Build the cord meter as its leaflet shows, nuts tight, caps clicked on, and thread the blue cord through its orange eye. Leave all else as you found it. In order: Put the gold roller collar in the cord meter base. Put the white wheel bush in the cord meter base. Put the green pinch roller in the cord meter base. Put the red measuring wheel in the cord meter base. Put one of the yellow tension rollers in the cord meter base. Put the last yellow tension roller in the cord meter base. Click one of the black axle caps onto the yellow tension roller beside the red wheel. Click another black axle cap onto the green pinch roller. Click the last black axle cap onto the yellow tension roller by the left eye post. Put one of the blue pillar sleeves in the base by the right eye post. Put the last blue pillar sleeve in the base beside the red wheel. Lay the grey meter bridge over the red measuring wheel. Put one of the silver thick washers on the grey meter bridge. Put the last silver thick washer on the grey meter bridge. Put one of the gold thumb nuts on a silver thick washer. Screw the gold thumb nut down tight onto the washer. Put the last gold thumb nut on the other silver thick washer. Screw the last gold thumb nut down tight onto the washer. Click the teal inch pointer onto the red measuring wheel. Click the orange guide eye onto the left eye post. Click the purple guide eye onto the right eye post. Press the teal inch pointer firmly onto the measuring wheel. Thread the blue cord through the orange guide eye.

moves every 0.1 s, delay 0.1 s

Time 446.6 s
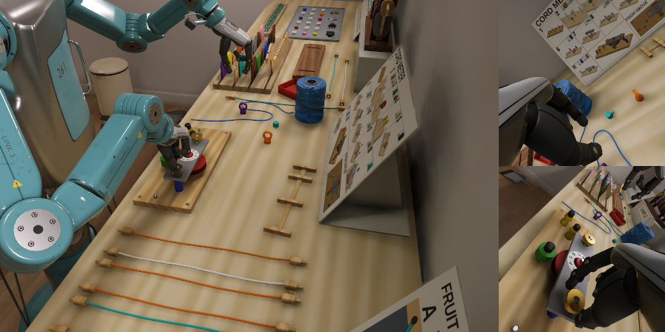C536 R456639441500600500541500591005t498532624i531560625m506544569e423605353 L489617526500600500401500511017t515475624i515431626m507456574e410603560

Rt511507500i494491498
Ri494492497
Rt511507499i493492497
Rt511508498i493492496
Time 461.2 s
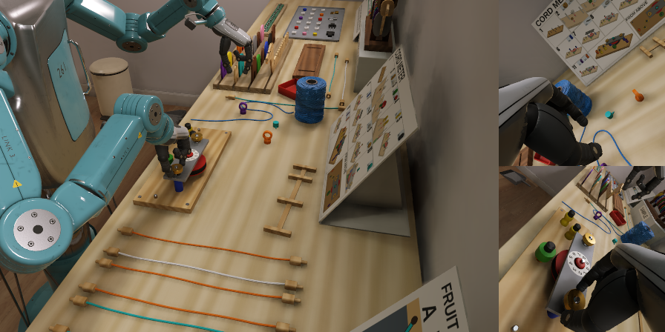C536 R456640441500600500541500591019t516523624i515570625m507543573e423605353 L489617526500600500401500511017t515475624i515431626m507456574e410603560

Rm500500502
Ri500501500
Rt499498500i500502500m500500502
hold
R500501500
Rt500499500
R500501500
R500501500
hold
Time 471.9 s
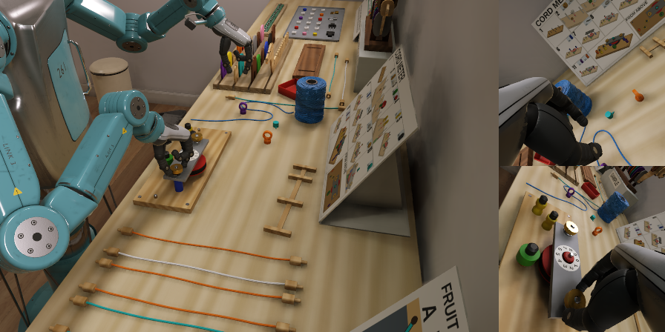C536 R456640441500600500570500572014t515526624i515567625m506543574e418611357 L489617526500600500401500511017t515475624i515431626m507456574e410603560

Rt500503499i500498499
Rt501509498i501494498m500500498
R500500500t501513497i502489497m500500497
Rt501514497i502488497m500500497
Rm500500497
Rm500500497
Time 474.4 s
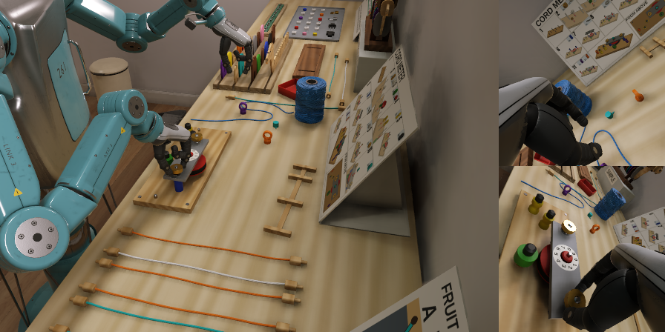C536 R456640441499600501574500568012t514527624i516565625m507544563e418612358 L489617526500600500401500511017t515475624i515431626m507456574e410603560

R500500500500510500500
R500500500500510500500
R501500500500510500500t505513497m500501500
R501500500500510500500
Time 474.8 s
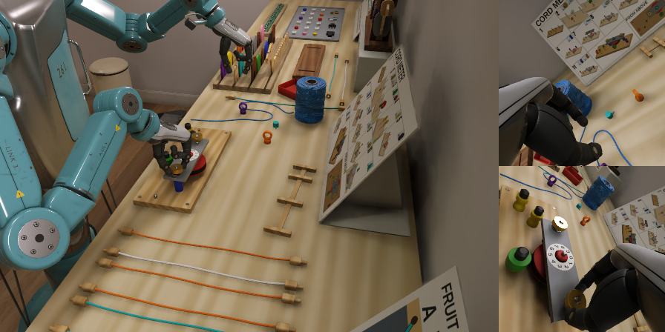C536 R456640441499600501583500556012t512527624i516565625m507544563e416615361 L489617526500600500401500511017t515475624i515431626m507456574e410603560

R500500500499510500500
R500500500499510500500
R500500500500510500500t508514497
R500500500500511500500
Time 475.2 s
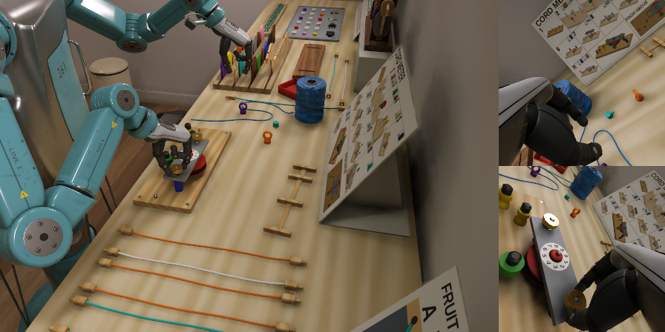C536 R456640442499600500589500546013t511527624i516564625m507545563e414618365 L489617526500600500401500511017t515475624i515431626m507456574e410603560

R500500500500496500500
Rt510514497
hold
R500500500
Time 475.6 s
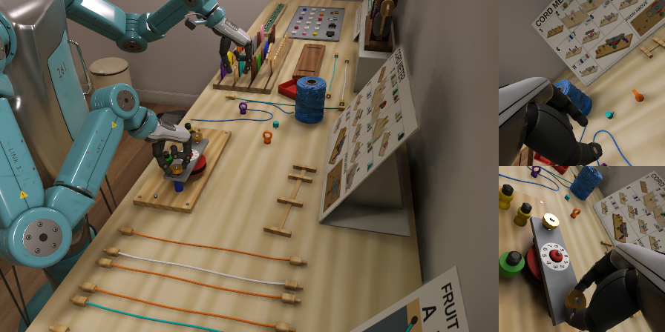C536 R456640441500600501589500546013t511527624i516564625m507545563e414618365 L489617525500600500401500511017t515475624i515431626m507456574e410603560

Rt510514497
R500500500500500500500t505507499i500494499
Rt499500500i500499500
Rt500499500i500501500
Rt501498500i500502500
Rt501498500i500502500
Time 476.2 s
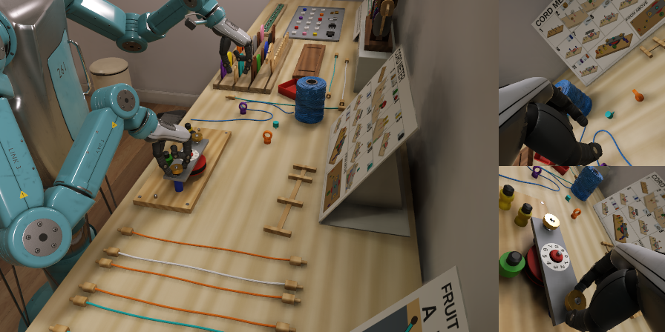C536 R456640442500600501588500547015t510525624i516566626m507545563e414618365 L489617526500600500401500511017t515475624i515431626m507456574e409603560

Rt501498500i500503500
Rt500497500i500503500
Rt502498500m500499503
Rt503499500m500498507
Rt503500500i499501500m500498507
Rm500500506
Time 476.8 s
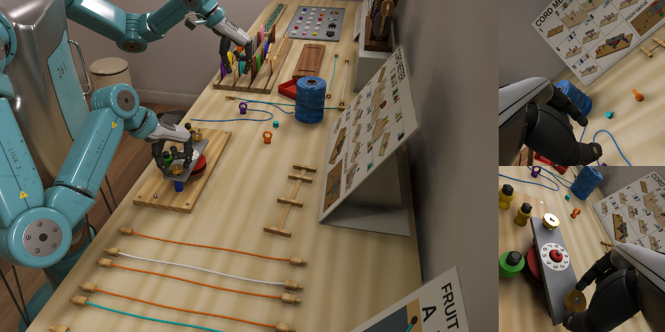C536 R456640441499600501589500546020t512522624i516570626m507544566e414618365 L489617526500600500401500511017t515475624i515431626m507456574e410603560

Rt501500500i499501500m500500504
Rt501500500
Rm500500502
hold
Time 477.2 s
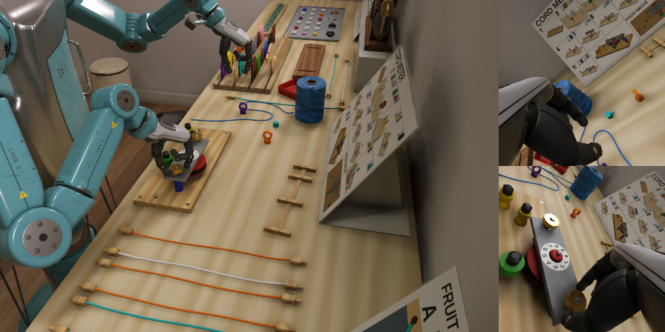C536 R456640441499600501589500546020t515522624i515571626m507543573e414618365 L489617526500600500401500511017t515475624i515431626m507456574e410603560

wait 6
R500500500500499500500
R500500500500498500500
hold
hold
hold
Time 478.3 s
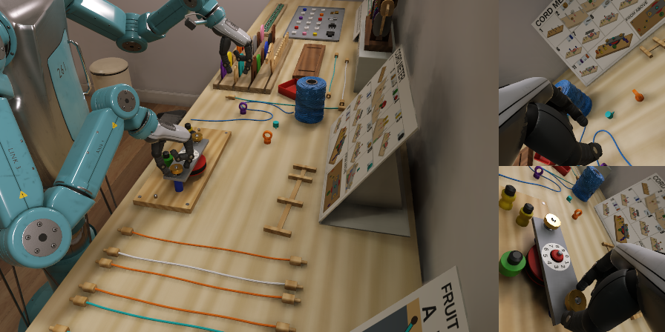C536 R456640442499600501588500548020t515522624i515571626m507543574e414618365 L489617526500600500401500511017t515475624i515431626m507456574e410603560

hold
R500500499
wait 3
Rt501505500i500494500
hold
Rt500505500i500493500
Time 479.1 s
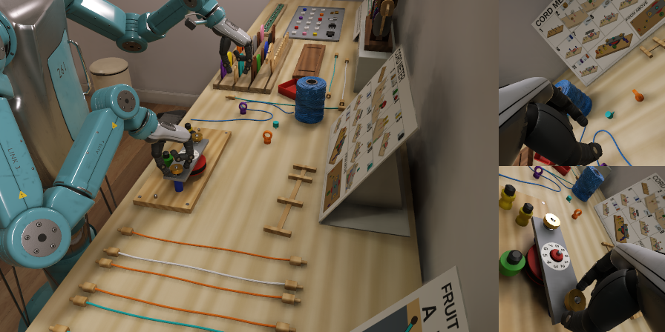C536 R456640441500600501588500548020t515522624i515571626m507543574e414618364 L489617526500600500401500511017t515475624i515431626m507456574e410603560

R501500500t500501500i500497499
Rt501511497i502488496m500500499
Rt502522493i503478492m500500497
Rt503529490i505472489
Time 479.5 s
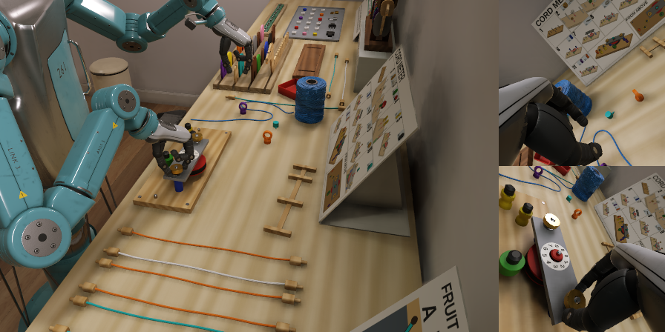C536 R457640441499600501588500548014t515525624i516565625m507543573e414618364 L489617526500600500401500511017t515475624i515431626m507456574e410603560

Rm500500497
Rm500500497
Rm500500497
Rm500500497
R500500500
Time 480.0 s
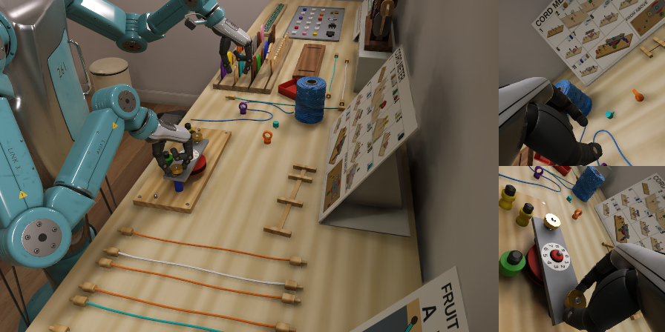C536 R456640441499600501588500548013t515526624i515564625m507544569e414618364 L489617526500600500401500511017t515475624i515431626m507456574e410603560

Rm500500497
hold
Rm500500497
hold
hold
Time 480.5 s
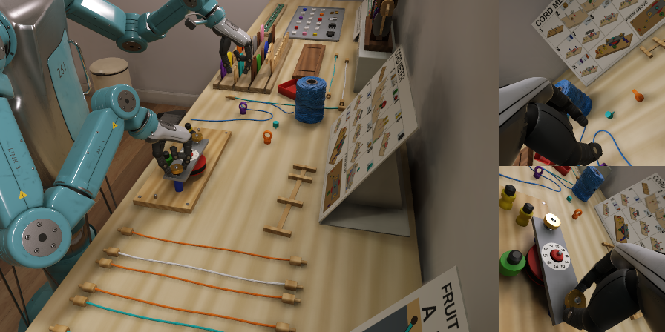C536 R456640441499600501588500548013t515526624i516564625m507544564e414618365 L489617526500600500401500511017t515475624i515431626m507456574e410603560

Rm500501499
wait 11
R500500500500502500500
R500500500500506500500
R500500500500509500500
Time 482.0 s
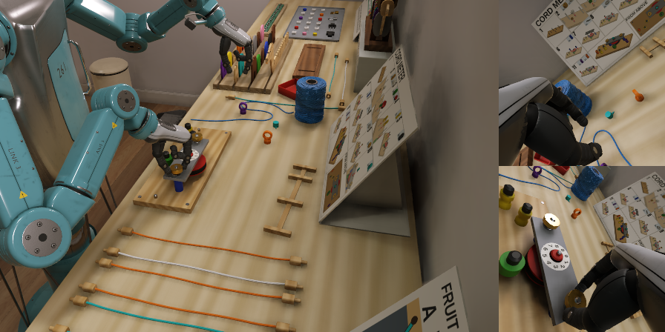C536 R456640441499600501589500546013t515526624i516564625m507545563e414618365 L489617526500600500401500511017t515475624i515431626m507456574e410603560

R500500500500511500500
R500500499500511500500t502521494i503480493
R500500499500510500500t503522493i503479492
R500500500499510500500t504525492i504476491
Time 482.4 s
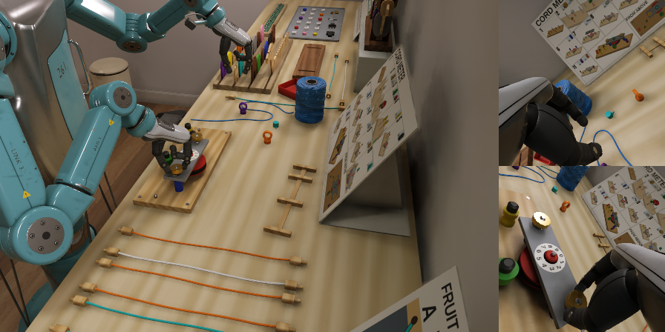C536 R456640442499600501595500532013t514527624i516564625m507545563e412621369 L489617526500600500401500511017t515475624i515431626m507456574e409603560

R500500500499511500500t505527491i504473489
R500499500500511500500
R500500500500511500500t506525492i501476490
R501500498499511500500t507526491i505477491
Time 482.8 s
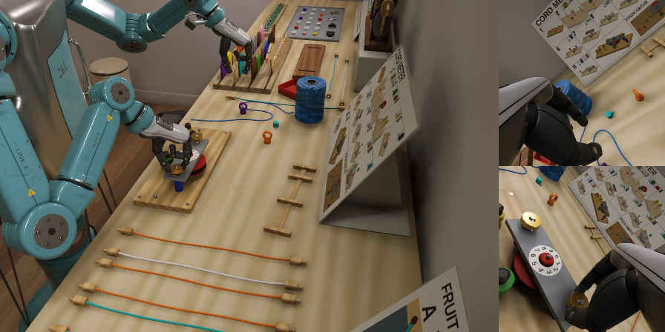C536 R456640443500600501598500518010t512528624i515561625m507545563e411624375 L489617526500600499401500511017t515475624i515431626m507456574e409603560

R501500500500510500500t507528490i503476490
R501500502500510500500t506525491i495480491
R501500502500510500500t508528490i495479490
R502500498499511500500t510527490i501478490
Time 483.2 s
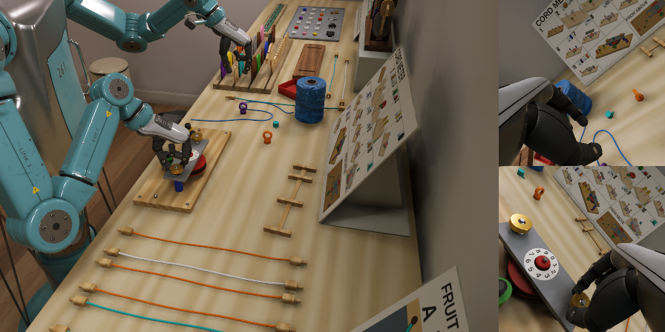C536 R456640444499600502600501503008t511529624i517559624m507545563e409626380 L489617526500600499401500511017t515475624i515431626m507456574e409603560

R500500495499509500500t502522491i504479490
Rt497515494i504479490
Rt495508497
Rt496508497i502480491
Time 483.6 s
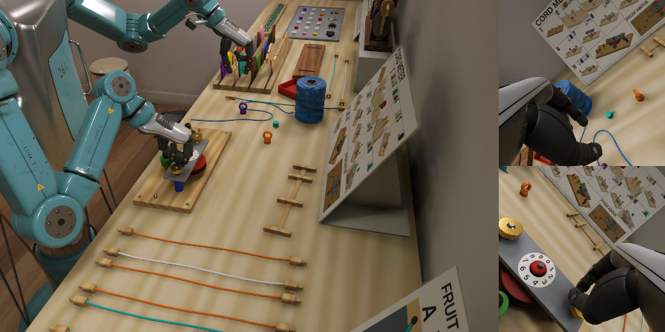C536 R457640444500600502600500493000t522549618i518553623m507545563e409627385 L490617526500600499401500511017t515475624i515431626m507456574e410603560

hold
R499500499500500500500t496505498i503484492m500500501
R499500499t495493502i500497497m499499505
Rt494479505i498513501
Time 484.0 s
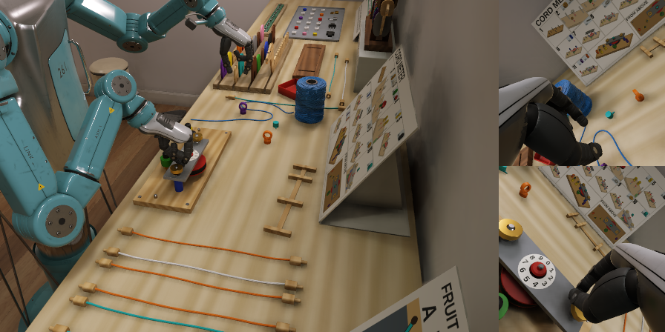C536 R458640444500600502600500493000t522549619i518552623m507544563e409627385 L489617526500600499401500511017t515475624i515431626m507456574e410603560

Rt494474506i498519503m500499506
Rt493473505i497520503
Rt492474503i499510501
Rt494485501i500502500m500500502
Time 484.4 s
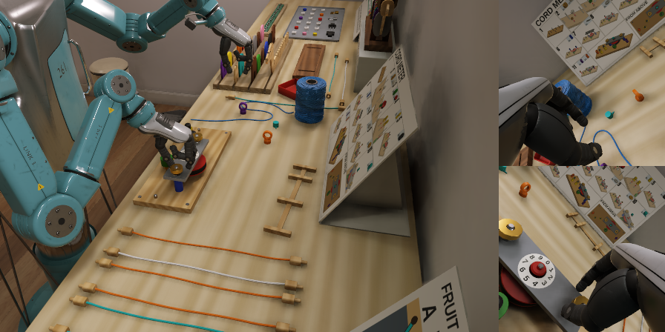C536 R457640444500600502600500493018t517524624i515572626m507543570e409627385 L489617526500600500401500511017t515475624i515431626m507456574e409603560

Rt499499500m500500504
Rt501506500
Ri500499500
hold
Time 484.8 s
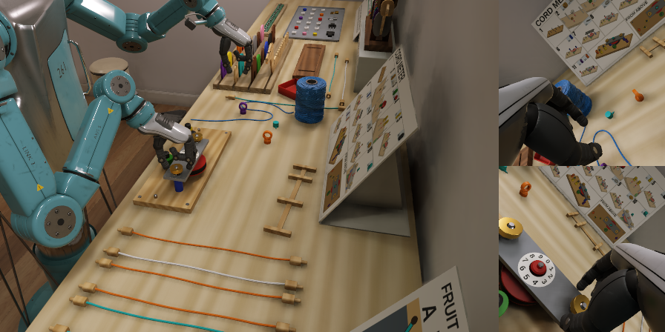C536 R457640444500600502600500493022t514520625i515572626m507543574e409627385 L489617526500600500401500511017t515475624i515431626m507456574e409603560

hold
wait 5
R500500499500493500500
R499500498500481500500
R499500496500472500500
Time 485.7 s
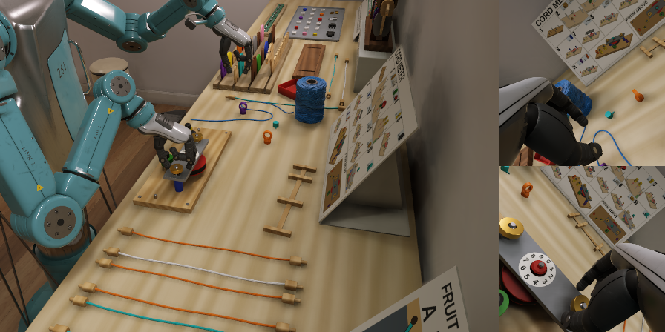C536 R457640444500600502600500495020t515522625i515571626m507543574e409627384 L489617526500600500401500511017t515475624i515431626m507456574e410603560

R499500496501470500500
R500500497501472500500
R501500498500473500500
R501500498500473500500
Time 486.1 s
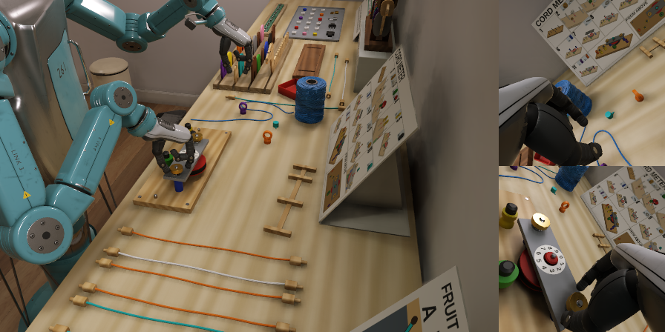C536 R457640442500600502593500537020t515522625i515571626m507543574e412621369 L489617526500600500401500511017t515475624i515431626m507456574e409603560

R501500498501474500500
R500500498501474501500
R500500499500474501500t500501500
R500500499500475500500
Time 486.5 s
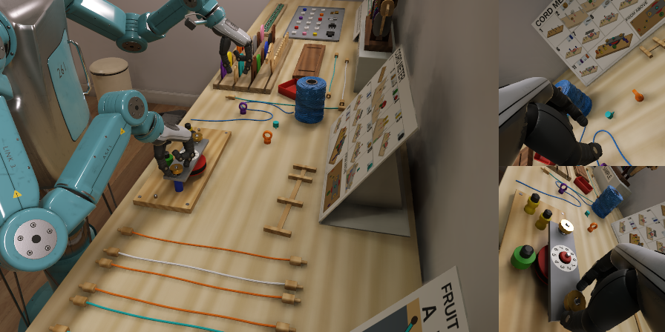C536 R457640442499600501571500570020t515522625i515571626m507543574e417613358 L489617526500600500401500511017t515475624i515431626m507456574e409603560

R500500499500475500500
R500500500501474500500
R501500500501474500500
R501500499500474501500
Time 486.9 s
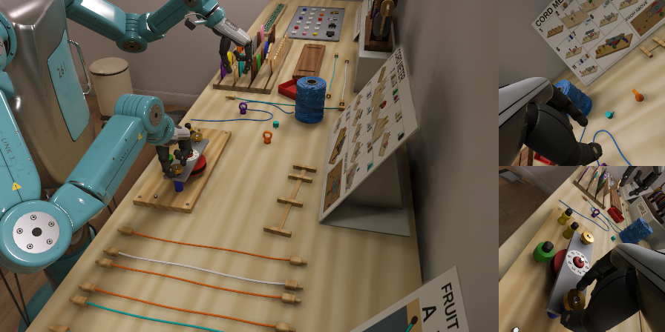C536 R457640441499600501540500592020t515522625i515571626m507543574e423606353 L489617526500600500401500511017t515475624i515431626m507456574e409603560

R500500500500472501500
R500500500500471500500
R499500500500471500500
R499500500500470500500
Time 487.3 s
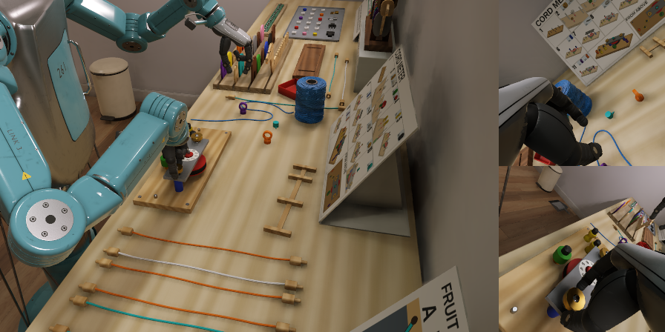C536 R457640441498600500500500600020t515522625i515571626m507543574e430601354 L489617526500600500401500511017t515475624i515431626m507456574e410603560

R500499500500470500500
R500499500500478500500
hold
R499501500500498500500
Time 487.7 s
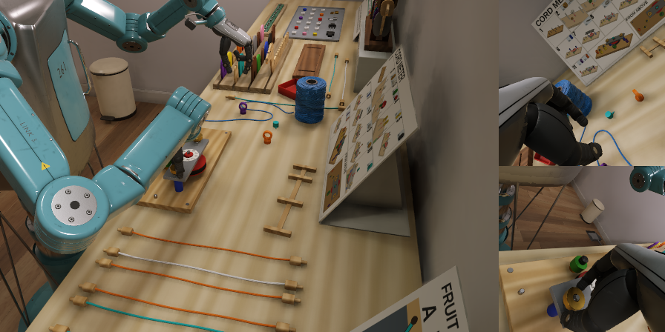C536 R457640441498600500461500592020t515522625i515571626m507543574e437600359 L489617526500600500401500511017t515475624i515431626m507456574e410603560

hold
hold
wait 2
Rt500504500i500496500
Rt500506500i500495500
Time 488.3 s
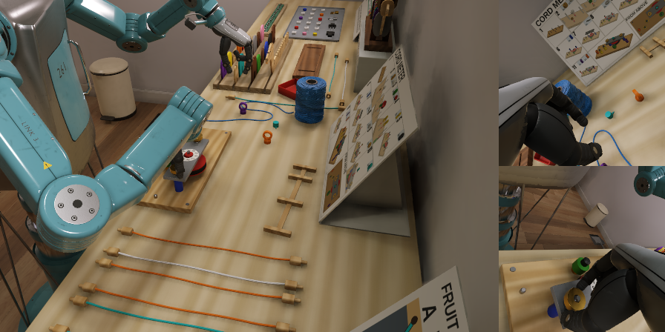C536 R457640441498600500460500592020t515522625i515571626m507543574e437600359 L489617526500600500401500511017t515475624i515431626m507456574e410603560

Ri500495500
Rt500500499i500494500
Rt500505499i500496499
Rt501510498i501491498m500500498
R500500500t501515497i502487496m500500497
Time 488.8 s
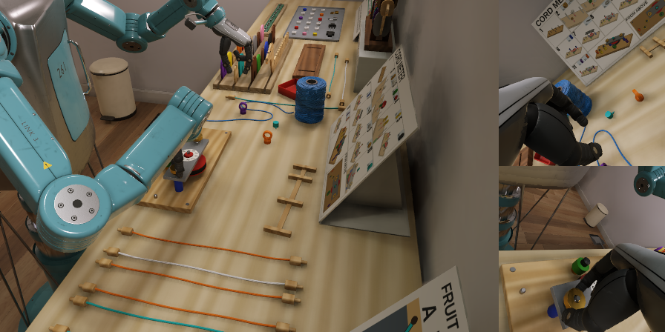C536 R457640441498600500460500592014t515525624i515567626m507543574e437600359 L489617526500600500401500511017t515475624i515431626m507456574e409603560

Rm500500497
Rt501515496i502486496m500500497
Rt500512497i501489497m500500497
Rt501508498i501493498m500500497
Ri501494499m500500497
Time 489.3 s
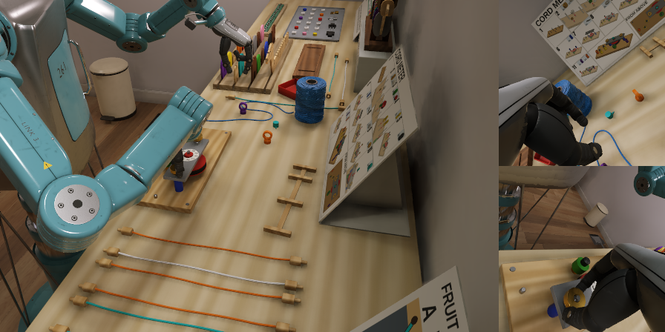C536 R457640441498600500460500592013t515527625i515566625m507543570e437600359 L489617526500600500401500511017t515475624i515431626m507456574e410603560

Rt500507499m500500497
hold
Rm500501498
hold
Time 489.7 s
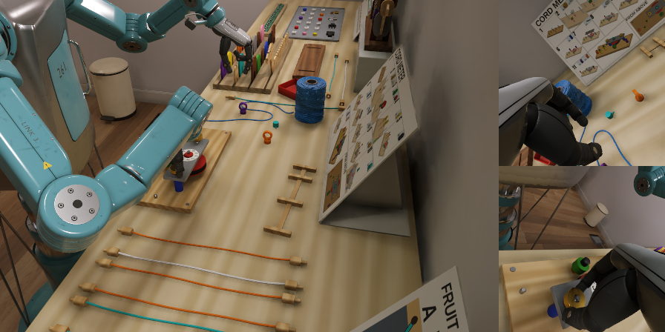C536 R457640441498600500460500592014t515526625i515566626m507544565e437600359 L489617526500600500401500511017t515475624i515431626m507456574e410603560

hold
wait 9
R500500500500504500500
R500500500500518500500
R500500500500531500500
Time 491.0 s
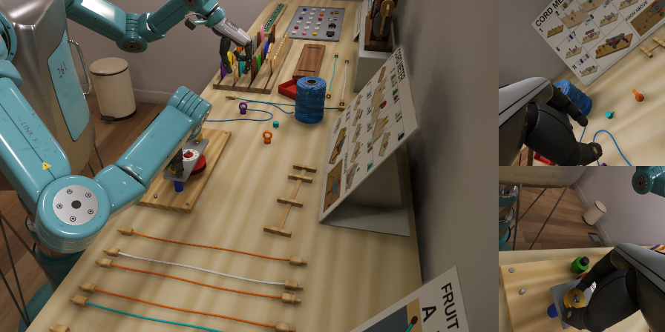C536 R457640441498600499465500594014t515526625i515566626m507544565e436600359 L489617526500600500401500511017t515475624i515431626m507456574e410603560

R499500500500536500500
R499500500500533500500t503509498i500493498
R500500500500529500500
R501500500500528500500t505509498i501493498m500500499
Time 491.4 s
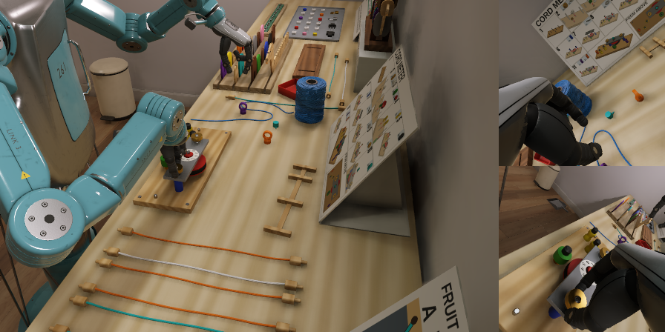C536 R456640441498600500513500599013t512527624i515565626m507544565e429601353 L489617526500600499401500511017t515475624i515431626m507456574e409603560

R500500500500528500500t506510498i501491498
R500500500500527500500t507512497i501490497m500501499
R500500500500527500500t509513497i501488497
R498500501501527500500t509514496i501488496m500501499
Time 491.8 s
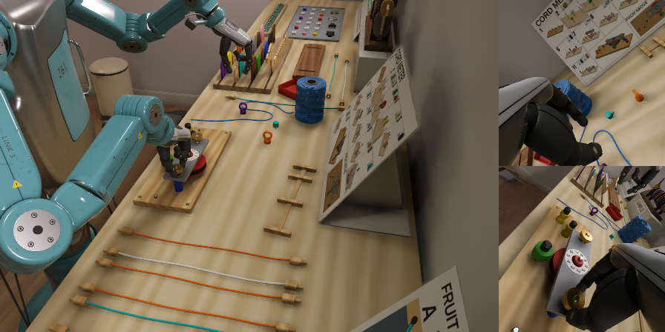C536 R457640441498600501550500586012t510528624i516565625m507545564e423605352 L489617525500600500401500511017t515475624i515431626m507456574e410603560

R498500502501526500500
R498500502500527500500t511513497i501489497
R499500501500528500500
R498500502500529501500t514513497
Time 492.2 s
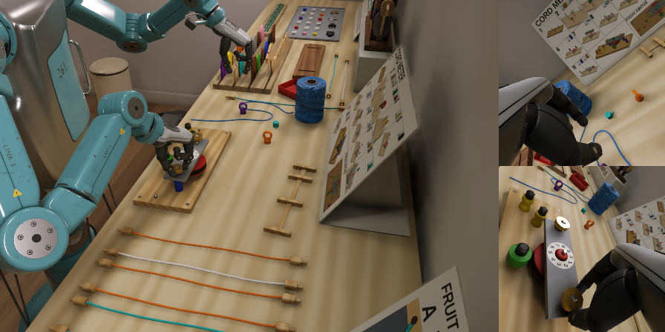C536 R458640440500600502580499560010t508529623i515563625m507545563e417612358 L489617525500600500401500511017t515475624i515431626m507456574e410603560

R497499504500528501500
R497499505500518500500t507512497i501491497
R497499506500507500500
hold
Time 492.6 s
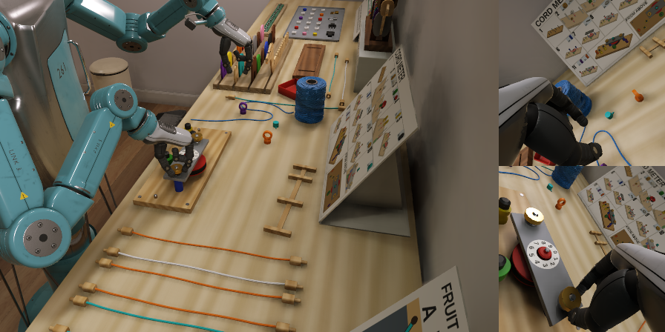C536 R458640440500600502595499531008t508530623i516561624m507545563e413620367 L489617525500600500401500511017t515475624i515431626m507456574e410603560

hold
Rt508510498i501492498e494505507
Rt503504499i500497499
Rt500499500i500501500
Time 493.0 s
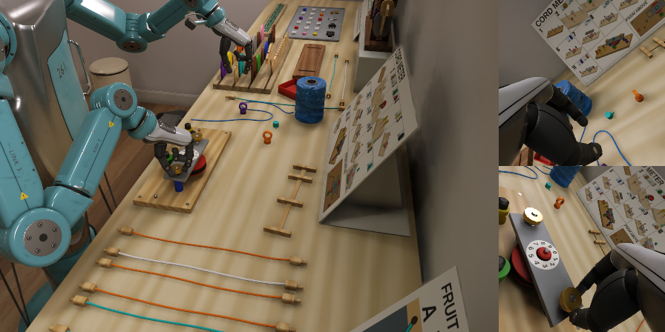C536 R458640440500600502595499530008t507530623i516561625m507545563e412621368 L489617525500600500401500511017t515475624i515431626m507456574e410603560

R498500504t501499500i500501500
Rt502498500i500502500
Rt502498500i500502500
Rt503495500i500505500m500500501
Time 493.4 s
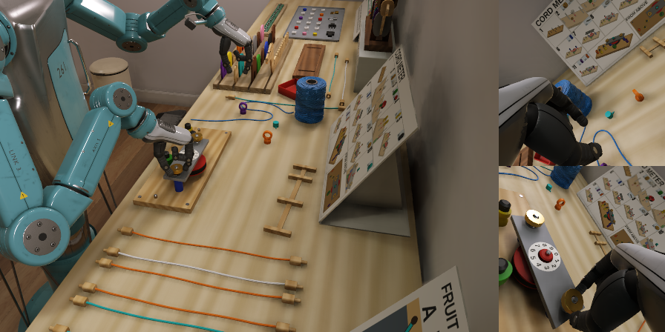C536 R457640441500600502595499531013t506527623i515564625m507545563e411621369 L489617526500600500401500511017t515475624i515431626m507456574e409603560

Rt507495501i500507500m500498504
Rt508496501m499499506
Rt506499501m499500506
Ri500501501m500500506
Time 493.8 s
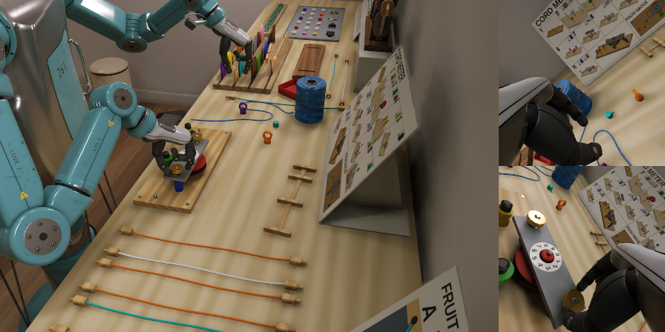C536 R457640441500600502595500531020t513522624i515571625m506544568e411621369 L489617526500600500401500511017t515475624i515431626m507456574e409603560

Rm500499505
hold
Rm500500502
hold
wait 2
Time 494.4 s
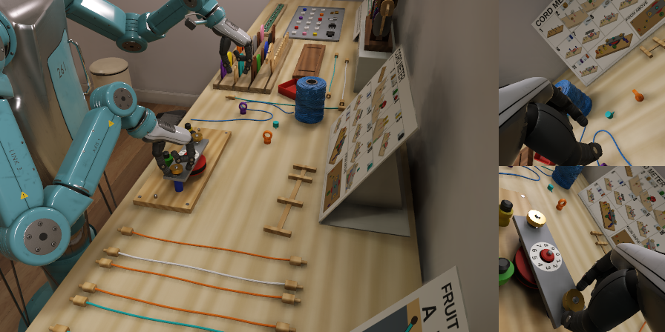C536 R457640441500600502595500531020t514522624i515572626m506543574e411621369 L489617526500600500401500511017t515475624i515431626m507456574e409603560

R500500500500499500500
R499500500500497500500t501499500i500501500
R499500501500495500500
R499500501499493500500
R499500501499493500500
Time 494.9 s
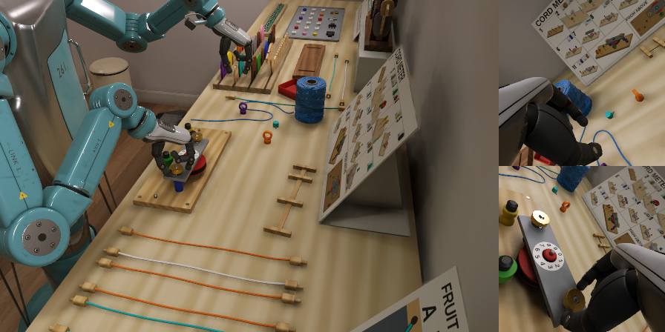C536 R457640441500600502593500536022t515521624i515572626m506544574e411621368 L489617526500600500401500511017t515475624i515431626m507456574e409603560

R499500500499494500500
R499499500500495500500
R500499500500497500500
R500500500500498500500
